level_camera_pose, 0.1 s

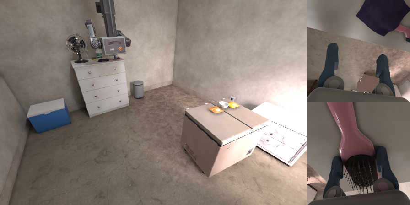R -670 489 2308, 0 100 0, -50 0 86, 61. L -888 255 2132, 0 100 0, 84 0 54, 72. Base. Camera 1457, 0 51 86, 100 0 0
R332622827500600500450500586061 L278564783500600500584500554072 B500500500

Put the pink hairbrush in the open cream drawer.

R333622827500600500450500586045
